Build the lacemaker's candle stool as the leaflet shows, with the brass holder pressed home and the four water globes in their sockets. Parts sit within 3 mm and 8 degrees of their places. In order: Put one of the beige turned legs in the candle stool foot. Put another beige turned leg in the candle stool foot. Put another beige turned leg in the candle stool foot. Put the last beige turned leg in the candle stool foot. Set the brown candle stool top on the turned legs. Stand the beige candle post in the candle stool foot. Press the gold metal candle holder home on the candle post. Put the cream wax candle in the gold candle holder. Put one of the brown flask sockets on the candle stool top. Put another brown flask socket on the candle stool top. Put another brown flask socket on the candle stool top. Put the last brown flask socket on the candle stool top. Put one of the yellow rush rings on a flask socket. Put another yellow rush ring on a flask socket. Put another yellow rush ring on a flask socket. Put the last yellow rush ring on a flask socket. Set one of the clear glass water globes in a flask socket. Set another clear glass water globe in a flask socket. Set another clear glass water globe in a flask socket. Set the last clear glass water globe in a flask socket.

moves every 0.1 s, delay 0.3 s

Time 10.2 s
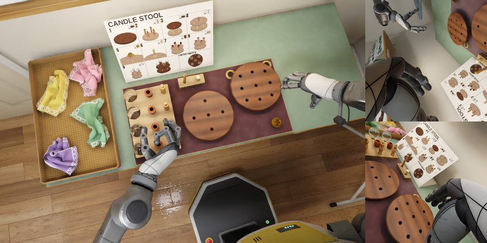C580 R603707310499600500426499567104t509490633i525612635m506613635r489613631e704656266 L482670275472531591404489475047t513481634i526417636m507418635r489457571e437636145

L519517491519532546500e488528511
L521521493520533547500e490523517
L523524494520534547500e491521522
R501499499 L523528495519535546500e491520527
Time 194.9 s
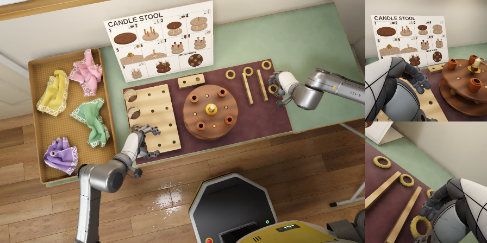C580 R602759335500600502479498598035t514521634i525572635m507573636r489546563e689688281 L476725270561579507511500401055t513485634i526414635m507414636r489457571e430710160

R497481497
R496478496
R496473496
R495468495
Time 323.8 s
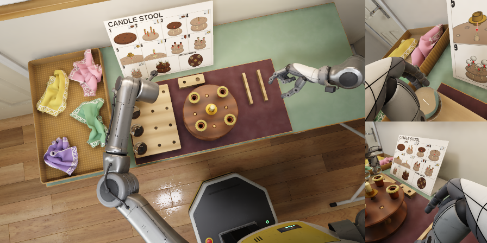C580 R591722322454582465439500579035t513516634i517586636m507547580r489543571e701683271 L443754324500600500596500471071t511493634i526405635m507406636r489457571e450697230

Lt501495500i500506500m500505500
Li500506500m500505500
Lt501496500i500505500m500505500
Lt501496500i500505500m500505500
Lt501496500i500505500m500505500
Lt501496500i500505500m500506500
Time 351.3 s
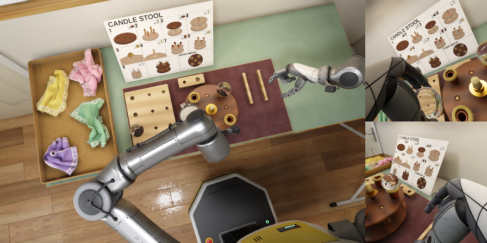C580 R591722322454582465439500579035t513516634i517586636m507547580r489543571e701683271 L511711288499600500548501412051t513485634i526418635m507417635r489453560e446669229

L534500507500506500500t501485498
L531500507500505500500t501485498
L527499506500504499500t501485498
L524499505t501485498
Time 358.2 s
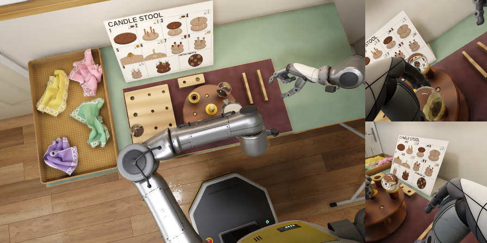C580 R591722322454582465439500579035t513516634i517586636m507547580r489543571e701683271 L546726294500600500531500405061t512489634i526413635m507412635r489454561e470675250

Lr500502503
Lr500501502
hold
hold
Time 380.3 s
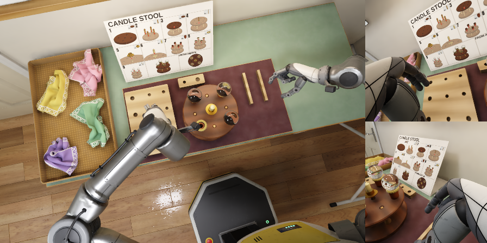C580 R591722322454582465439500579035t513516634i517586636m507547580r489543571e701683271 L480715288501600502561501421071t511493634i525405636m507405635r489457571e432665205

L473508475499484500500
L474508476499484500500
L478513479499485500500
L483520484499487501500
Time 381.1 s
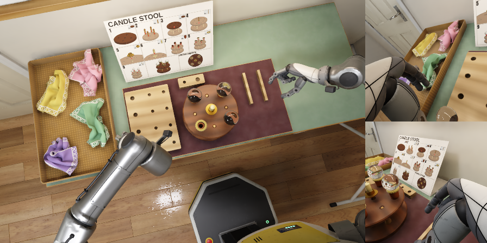C580 R591722322454582465439500579035t513516634i517586636m507547580r489543571e701683271 L457725268500600501592500460071t511493634i525405636m507405635r489457571e427665189

L501524499
L500521499
L500520498
L500518499
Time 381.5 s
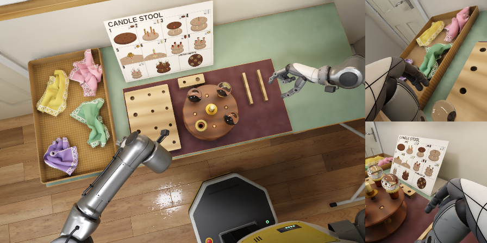C580 R591722322454582465439500579035t513516634i517586636m507547580r489543571e701683271 L456737267500600500595500470071t511493634i525405636m507405635r489457571e427672192

L500516499
L500514499
L501513499
L501511499
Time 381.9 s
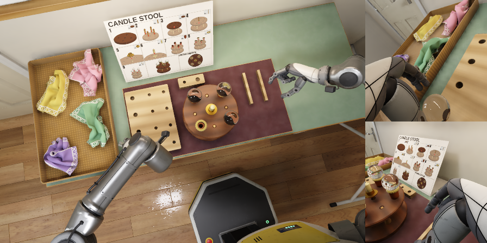C580 R591722322454582465439500579035t513516634i517586636m507547580r489543571e701683271 L456746266500600500596500471071t511493634i525405636m507405635r489457571e427676192

L500508499
L500506499
L500505499
L500503499
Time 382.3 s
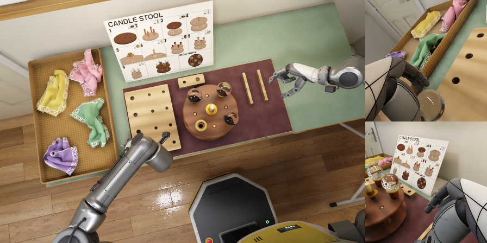C580 R591722322454582465439500579035t513516634i517586636m507547580r489543571e701683271 L456751267500600500596500471071t511493634i525405636m507405635r489457571e428679193

L500501499
hold
hold
hold
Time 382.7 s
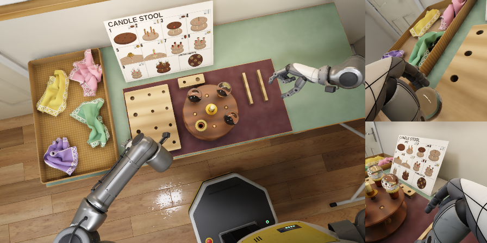C580 R591722322454582465439500579035t513516634i517586636m507547580r489543571e701683271 L456754267500600500596500471071t511493634i525405636m507405635r489457571e428680193

L499499499t500497500i500503500m500504500
Lt501496500i500504500m500505500
Li500504500m500505500
Lt501496500i500504500m500505500
Lt501496500i500504500m500505500
Lt501496500i500505500m500505500
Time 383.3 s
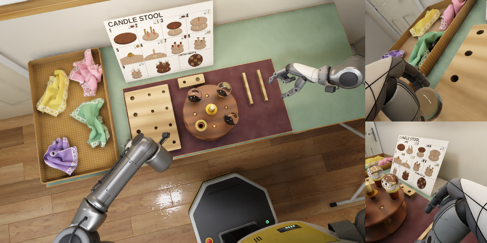C580 R591722322454582465439500579035t513516634i517586636m507547580r489543571e701683271 L456754267500600501596500471066t512491634i525408636m507408635r489457571e428680193

Lt501496500i500505500m500505500
Lt500501500i500505500m500505500
Li500505500m499500500
Li500505500m500499500
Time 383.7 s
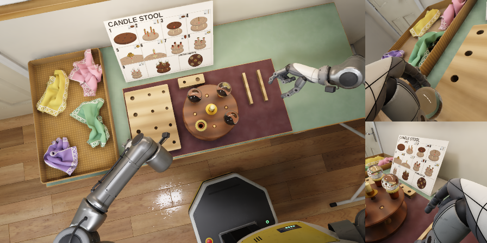C580 R591722322454582465439500579035t513516634i517586636m507547580r489543571e701683271 L456754267500600501596500471056t513486634i525413636m507414635r489457571e428680193

Lt500498500i500501500m500501500
Lt501492499i500502499m500504499r500500499
Lt501486499i500505499m500507499r500500497
Lt501484498i499508499m500508498
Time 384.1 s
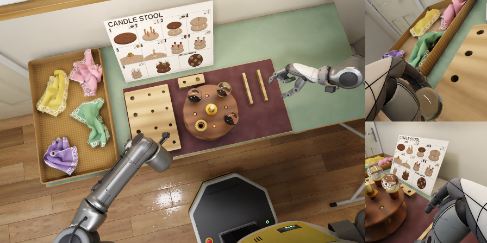C580 R591722322454582465439500579035t513516634i517586636m507547580r489543571e701683271 L456754267500600501596500471055t512488634i525418636m506416636r489457571e428680193

Lt501486499r500500497
Lt501485498i499509499m500508498r500500497
Lt501485498r500500497
Lt501484498r500500497
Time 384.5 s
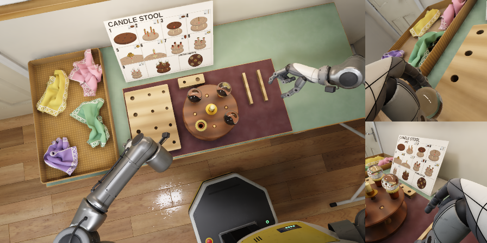C580 R591722322454582465439500579035t513516634i517586636m507547580r489543571e701683271 L456754267500600501596500471051t513485634i526418635m507417635r489457568e428680193

Lt501484498r500499497
L500498499t501484498r500499497
L500497499t501484498
L500495499t501484498r500499498
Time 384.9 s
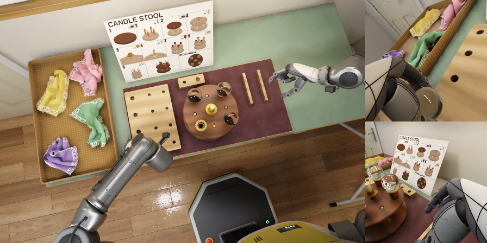C580 R591722322454582465439500579035t513516634i517586636m507547580r489543571e701683271 L456754267500600501596500471051t513485634i526419636m507418635r489457565e428680193

L500493499t501484498
L500491499t501484498r500498499
L500490499t501484498
L500488499t501484498
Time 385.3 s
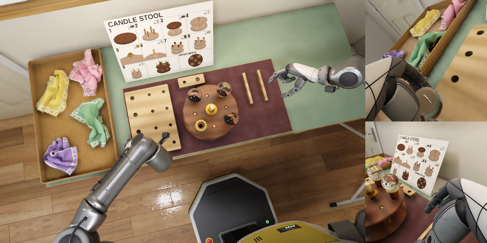C580 R591722322454582465439500579035t513516634i517586636m507547580r489543571e701683271 L456753267500600501596500471051t513485634i526419636m507418635r489455561e428680193

L501487499t501484498
L501486499t501484498
L500487499t501484498
L500487499t501484498
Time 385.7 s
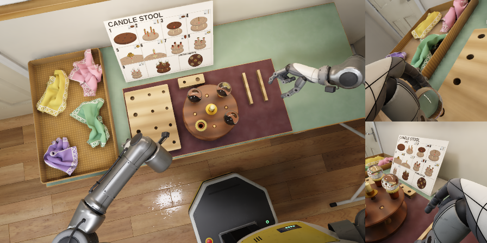C580 R591722322454582465439500579035t513516634i517586636m507547580r489543571e701683271 L455750266500600501596500471051t513485634i526419636m507418635r489453560e428678193

L500489499t501484498
L500491499t501484498
L500493499t501484498
L500495499t501484498
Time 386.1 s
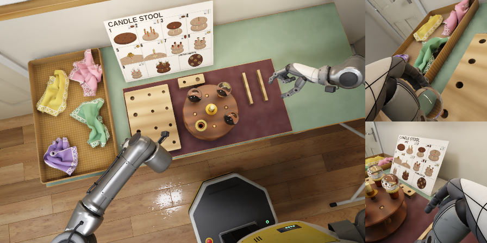C580 R591722322454582465439500579035t513516634i517586636m507547580r489543571e701683271 L456745266500600501596500471051t513485634i526419636m507418635r489453560e427675192

L501496499t501484498
Lt501484498
Lt501484498
Lt501484498
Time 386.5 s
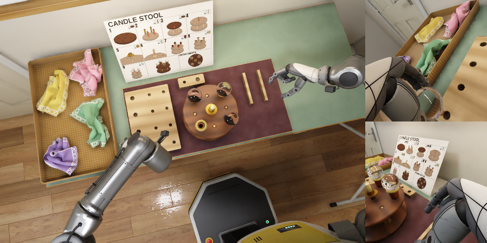C580 R591722322454582465439500579035t513516634i517586636m507547580r489543571e701683271 L455742266500600501596500471051t513485634i526419636m507418635r489453560e427674192

Lt501484498
Lt501484498
L500497499t501484498
L501495500t501484498
L501493500t501484498
L502490500t501484498
L502487500500501500500t501484498
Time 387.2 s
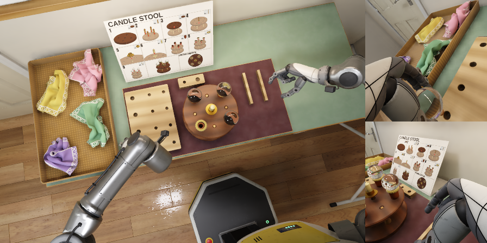C580 R591722322454582465439500579035t513516634i517586636m507547580r489543571e701683271 L456741266500600501596500471051t513485634i526419636m507418635r489453560e427674192

L503484499500503500500t501484498
L503481499500505500500t501484498
L503477500500506501500t501484498
L504474500500508500500t501484498
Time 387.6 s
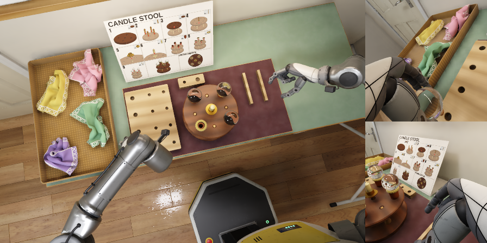C580 R591722322454582465439500579035t513516634i517586636m507547580r489543571e701683271 L456737267500600501595500470051t513485634i526419636m507418635r489453560e427672192

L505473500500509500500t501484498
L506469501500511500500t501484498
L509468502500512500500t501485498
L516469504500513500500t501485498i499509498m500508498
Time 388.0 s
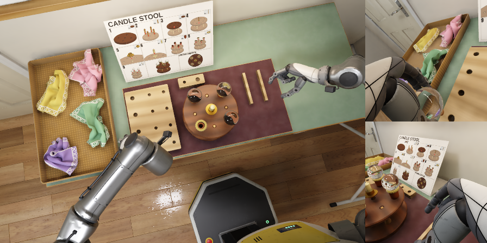C580 R591722322454582465439500579035t513516634i517586636m507547580r489543571e701683271 L458729267500600500592501462051t513485634i526419636m507418635r489453560e427667190

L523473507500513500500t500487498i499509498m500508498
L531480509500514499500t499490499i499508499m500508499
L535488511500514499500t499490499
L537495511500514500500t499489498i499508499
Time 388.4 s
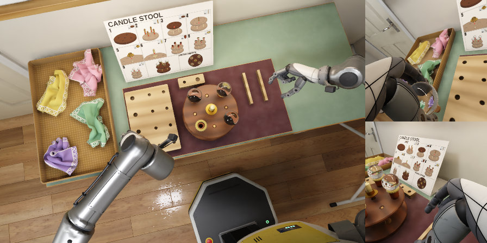C580 R591722322454582465439500579035t513516634i517586636m507547580r489543571e701683271 L463715269499600501583501445037t514477633i525424635m507423634r489453560e427661188

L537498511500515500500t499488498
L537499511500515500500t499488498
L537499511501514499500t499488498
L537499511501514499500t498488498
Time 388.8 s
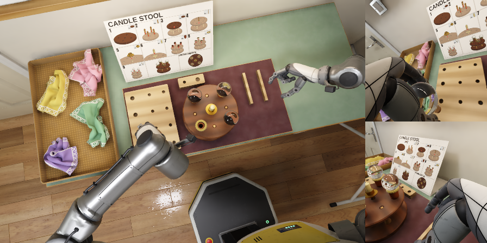C580 R591722322454582465439500579035t513516634i517586636m507547580r489543571e701683271 L475711274500600500572501431036t514478634i525426635m507425635r489453560e429661197

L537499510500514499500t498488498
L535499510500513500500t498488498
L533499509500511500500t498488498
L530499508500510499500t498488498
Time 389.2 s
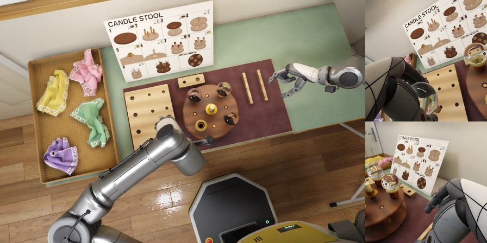C580 R591722322454582465439500579035t513516634i517586636m507547580r489543571e701683271 L491711279500600501556501417036t514478634i525426635m507425635r489453560e433663208

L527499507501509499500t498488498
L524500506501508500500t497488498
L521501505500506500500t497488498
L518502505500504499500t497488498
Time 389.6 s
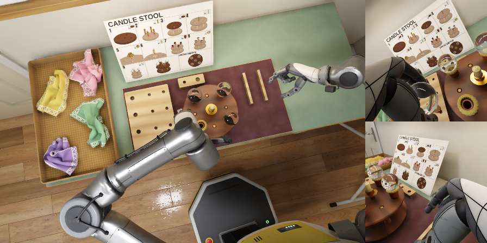C580 R591722322454582465439500579035t513516634i517586636m507547580r489543571e701683271 L506711284500600500539500408036t514478634i525426635m507425635r489453560e439665219

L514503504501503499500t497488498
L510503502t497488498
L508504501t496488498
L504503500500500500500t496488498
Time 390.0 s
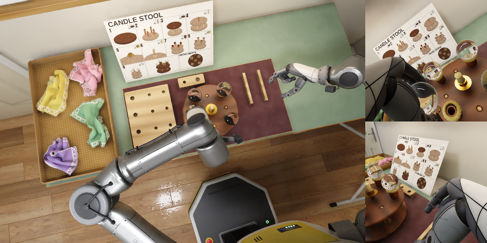C580 R591722322454582465439500579035t513516634i517586636m507547580r489543571e701683271 L514712287500600500532500405036t514478634i525426635m507425635r489453560e443666226

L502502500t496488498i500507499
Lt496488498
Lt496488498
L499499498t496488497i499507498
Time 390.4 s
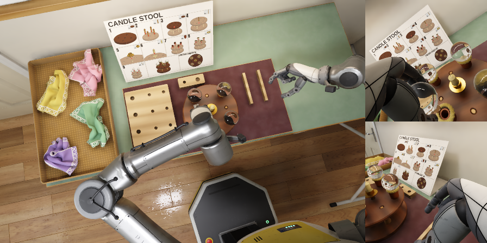C580 R591722322454582465439500579035t513516634i517586636m507547580r489543571e701683271 L518714288500600501531500405036t514478634i525426635m507425635r489453560e446667229

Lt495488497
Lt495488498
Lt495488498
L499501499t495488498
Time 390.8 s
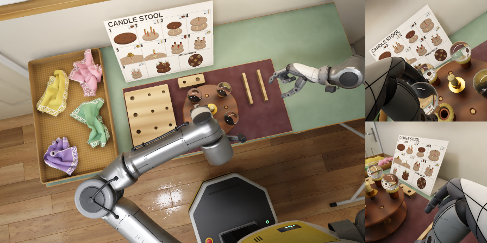C580 R591722322454582465439500579035t513516634i517586636m507547580r489543571e701683271 L518714288500600501531500405036t514478634i526426635m507425635r489453560e446667229

L499505498501500501500t495488498i499506499
L499507497502500501500t495488498
L500508497503500501500t495488498
L500507498502500501500t494488498
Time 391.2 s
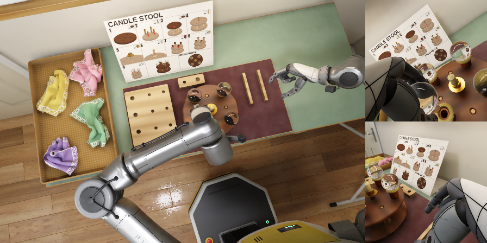C580 R591722322454582465439500579035t513516634i517586636m507547580r489543571e701683271 L518715288500600501531501405036t514478633i526426635m507425635r489453560e446668229

L500506498501500501500t494488498
L499504498t494488498
L499504498t494488498
Lt494488498
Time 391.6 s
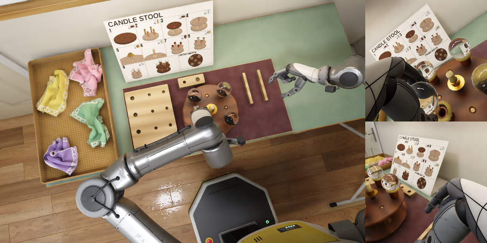C580 R591722322454582465439500579035t513516634i517586636m507547580r489543571e701683271 L518719288498600504531504405036t514477634i526426635m507425635r489453560e446669229

L500500499t494488498
Lt494488497
Lt493488497
Lt493488498
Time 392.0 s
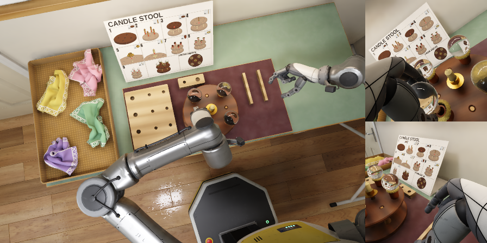C580 R591722322454582465439500579035t513516634i517586636m507547580r489543571e701683271 L518720288498600504531504405036t514478634i526426635m507425635r489453560e446671229

L499500498t493488498
L499502498500500499500t493488498
L499503498499500499500t493488498
L499503499499500499500t493488497m500505499
L499503499t493488497
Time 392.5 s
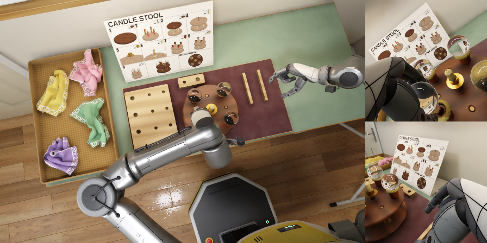C580 R591722322454582465439500579035t513516634i517586636m507547580r489543571e701683271 L518721288498600504531504405036t514477634i526426635m507425635r489453560e446671229

L499503499t493488497
L500503498t493489497
L500504498t493489497
Lt493489498
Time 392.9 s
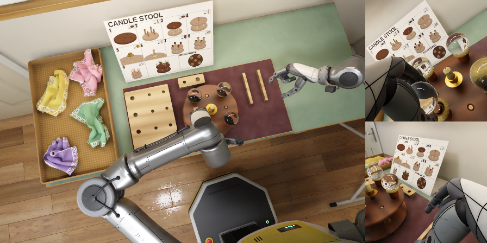C580 R591722322454582465439500579035t513516634i517586636m507547580r489543571e701683271 L518722288499600503531503405035t514477633i526426635m507425635r489453560e445672229

Lt493489498
L499499499t493489498
Lt494487497i499508498m500506498
Lt494487497
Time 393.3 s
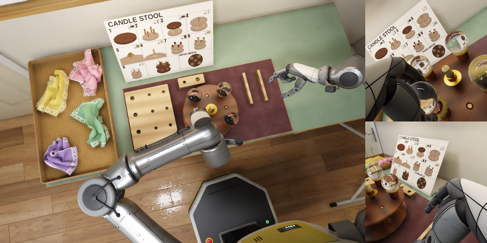C580 R591722322454582465439500579035t513516634i517586636m507547580r489543571e701683271 L518724287499600503531503405035t514477633i526426635m507425635r489453560e445673229

L500499499t494487498
L500500499t494488498
L500502499t494487498
L500503499t494487498
L500503499t494487498
L499503498t494487498
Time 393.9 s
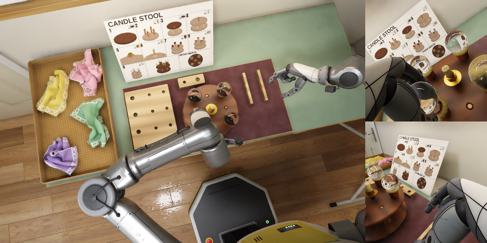C580 R591722322454582465439500579035t513516634i517586636m507547580r489543571e701683271 L518724288499600503531503405035t514477633i526427635m507426635r489453560e445673229

L499503498t494487497
L500503499t494487497
L500503499t494487497i499507499
L499502499t494487498
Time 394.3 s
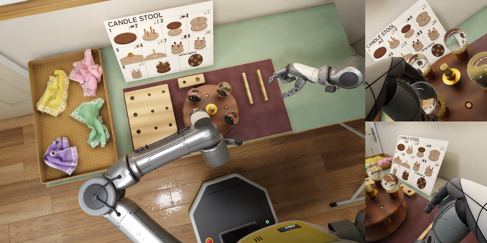C580 R591722322454582465439500579035t513516634i517586636m507547580r489543571e701683271 L518726288499600503531503405035t514477634i526427635m507426635r489453560e445674229

L499501499t494488497
Lt494488497
Lt494487497
L500499498t494488497
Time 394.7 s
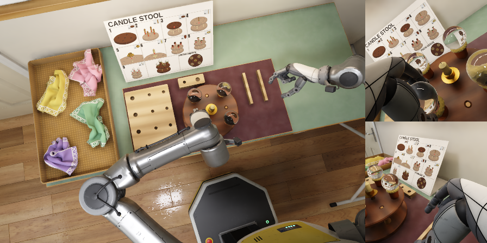C580 R591722322454582465439500579035t513516634i517586636m507547580r489543571e701683271 L518728288499600503531503405035t514477634i526426635m507426635r489453560e445675229

Lt494488497
L500500499t497494499i499504499m500503499
L499501499t500500501i500500501m500500501
L499502498t500501500i500499500m500499500
hold
Lt500500499i500499499m500499499
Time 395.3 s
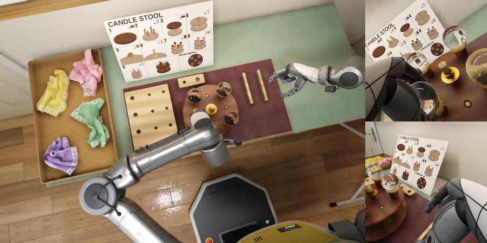C580 R591722322454582465439500579035t513516634i517586636m507547580r489543571e701683271 L518728288499600503531503405035t514477633i526426635m507426635r489453560e445675229

L500498499m500499500
Lt499504500i500495500m500494500
Lt498509501i499487500m500488500r500502505
Lt498514501i499483500m499483499r500503507
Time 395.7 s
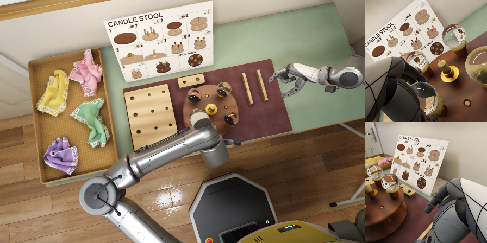C580 R591722322454582465439500579035t513516634i517586636m507547580r489543571e701683271 L518729288499600503531503405038t514479633i526425635m507424635r489453560e445676229

Lt498514500i499484499m499485499r500503507
Lt499507500i500493500m500493500r500501505
Lt500501500i500499500r500500504
Rt500496500i500504500 Lt500501500i500499501m500499501
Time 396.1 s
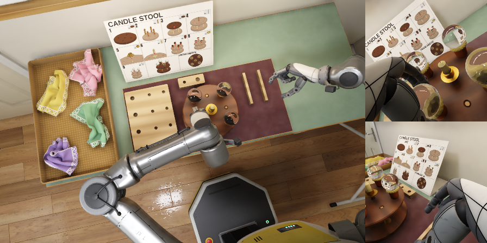C580 R591722322454582465439500579035t513516634i517586636m507547580r489543571e701683271 L518729288499600503531503405061t512489634i526411635m507411635r489456565e445676229

Rt499493500i500508500 Lt500503500i500496500m500496500
R501498498t499490500i500510500 Lt500502500
R502497498t498489500i499510500 L499497499
R503497498t498489500i499510500 L499493499
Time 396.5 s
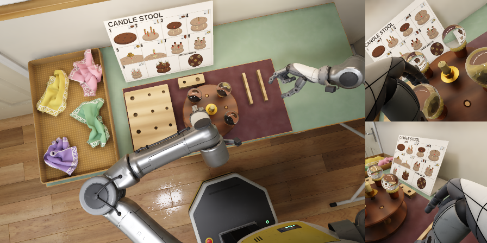C580 R591722322454582465439500579035t513515634i517586636m507547580r489543571e701683271 L518729288499600503531503405075t511495634i525404635m507404635r489457571e445676229

R504497498t498489500i500510500 L499490499
R505496498t499490499i501510499 L500487499
R505496497t499493498i501507498 L500483499
R506496497 L500479498
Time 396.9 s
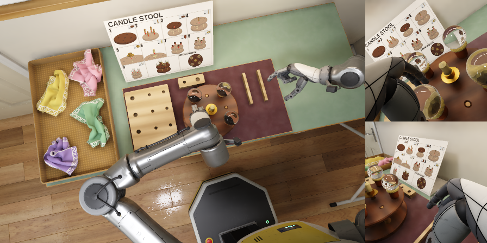C580 R592722322454582465439500579057t510501634i516601636m507547580r489543571e702682271 L518728288499600503531503405081t511498634i525400635m507400635r489457571e445675229

R507495497 L499476498499500500500e500491501
R509494497t500499500e504498496 L499472498
R509494497 L499469498
R510496496e504507495 L496470493
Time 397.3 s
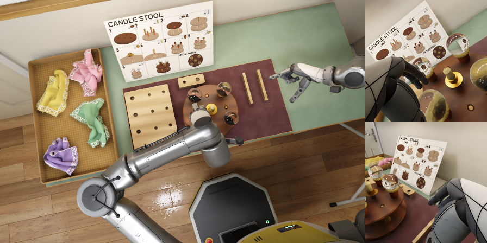C580 R594721321454582465439500579071t509491633i517608635m507547580r489543571e703681269 L518721288499600503531503405081t511498634i525400635m507400635r489457571e445671229

R511491497e504507494 L490470487
R511493495e504510494 L484479479
R511493495e504510494 L480487473
R511493495e504509494 L478493470499500499500e481492468
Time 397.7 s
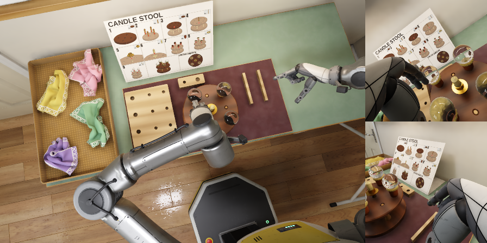C580 R598719321454582465439500579071t509490633i517608636m507547580r489543571e706680266 L518711287499600502531502405081t511498634i525400635m507400635r489457571e445666228

R511493496e503508495 L478495470
R510494497e502508496 L479495470
R509494497e501508497 L479496471
R507494497e501508497 L480496473
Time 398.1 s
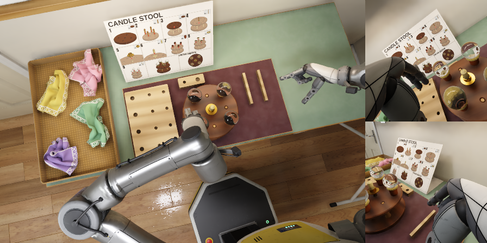C580 R604716319454582465439500579071t509490633i517608636m507547580r489543571e709683263 L510703277500600502531502405081t511498634i525400635m507400635r489457571e438661217

R507496497 L482496475499500500500
R506497498e500507499 L484496478
R505496498 L487497482
R504497498e499508500 L489498485
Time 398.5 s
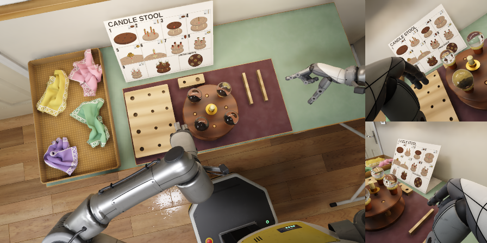C580 R608713318454582465439500579071t509490633i517608636m507547580r489543571e710686260 L501701265500600502531502405081t511498634i525400635m507400635r489457571e431658201

R504497498 L491497488
L493498490
R501498498 L495499493
hold
